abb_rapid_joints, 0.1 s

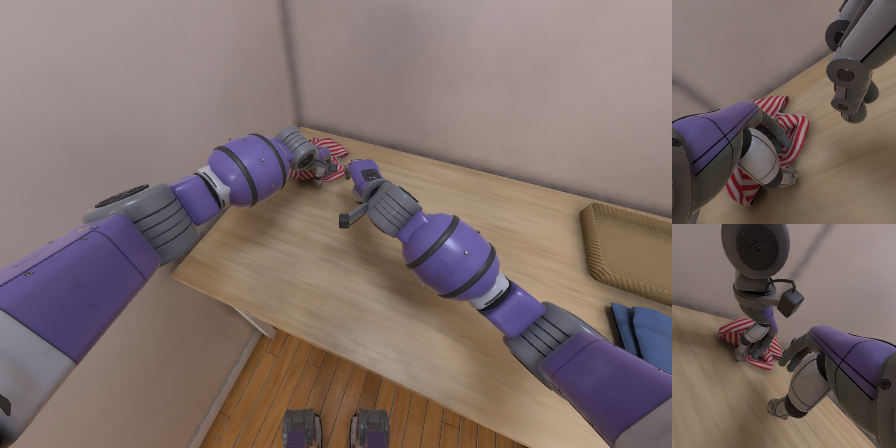R joints 51 24 -45 106 -6 -55 46, 580 -46 878, 44 9 -89, 87 18 45, 50, tips 15 15 124, 24 80 125, 6 80 125, -10 40 66. L joints 85 15 -73 56 39 -45 35, 680 39 818, 8 -2 -100, -96 26 -8, 30, tips 15 -24 124, 24 -69 126, 6 -69 125, -10 -40 66. Torso joints 442. Base. Head 0 54. Camera 155 0 1315, 58 0 -81, 0 -100 0
T_ROB_R: MoveAbsJ [50.5,24.2,-45.1,105.6,-5.9,-55.4,45.7], vmax, fine, tool0;
T_ROB_R: g_MoveTo 50.1;
T_ROB_R: Set_thumb [15.1,14.5,124.3];
T_ROB_R: Set_index [23.7,79.5,125.3];
T_ROB_R: Set_middle [6.4,79.7,125.1];
T_ROB_R: Set_ring [-9.9,40.3,66.4];
T_ROB_L: MoveAbsJ [85.1,14.8,-72.7,56.5,38.7,-44.7,35.0], vmax, fine, tool0;
T_ROB_L: g_MoveTo 30.1;
T_ROB_L: Set_thumb [15.1,-24.3,124.4];
T_ROB_L: Set_index [23.8,-69.3,125.7];
T_ROB_L: Set_middle [6.3,-69.5,125.1];
T_ROB_L: Set_ring [-9.9,-40.4,65.7];
Set_torso [441.7];
Set_base [0.0,0.0,0.0];
Set_head [-0.1,54.3];

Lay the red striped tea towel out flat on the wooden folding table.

T_ROB_R: MoveAbsJ [50.6,24.2,-45.1,105.5,-5.9,-55.3,45.7], vmax, fine, tool0;
T_ROB_R: g_MoveTo 50.4;
T_ROB_R: Set_thumb [15.3,14.3,124.3];
T_ROB_R: Set_index [24.4,79.2,125.3];
T_ROB_R: Set_middle [6.3,79.9,125.2];
T_ROB_R: Set_ring [-9.9,40.6,66.2];
T_ROB_L: MoveAbsJ [84.9,14.4,-72.7,55.7,38.6,-44.1,34.8], vmax, fine, tool0;
T_ROB_L: g_MoveTo 30.6;
T_ROB_L: Set_thumb [15.0,-24.5,124.4];
T_ROB_L: Set_index [23.8,-69.5,125.7];
T_ROB_L: Set_middle [6.3,-69.8,125.7];
T_ROB_L: Set_ring [-9.9,-40.4,65.8];
Set_base [-0.2,0.0,0.0];
